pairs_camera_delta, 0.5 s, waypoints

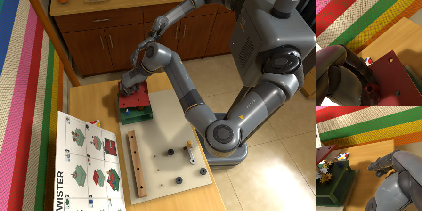R -66 -218 994, 11 99 7, -99 12 -7, 96, tips 17 -13 122, 29 106 123, 6 107 125, -18 107 121. L -112 -66 830, -2 55 84, 97 -18 14, 14, tips 16 -31 124, 25 -61 124, 6 -62 125, -14 -43 56. Base. Camera 827, 2 -55 -84

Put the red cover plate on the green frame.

R: position x=+0 y=+0 z=+0 thumb thumb_x=+0 thumb_y=+0 thumb_z=+0 | L: position x=+0 y=+3 z=+5 rotation rx=+0.1 ry=-2.8 rz=-4.2 grip=-14 thumb thumb_x=+2 thumb_y=-21 thumb_z=-7 index index_x=-1 index_y=+10 index_z=-4 middle middle_x=+0 middle_y=+12 middle_z=-5 ring ring_x=+0 ring_y=+0 ring_z=+0 | base forward=+0 left=+0 turn_left=+0.0
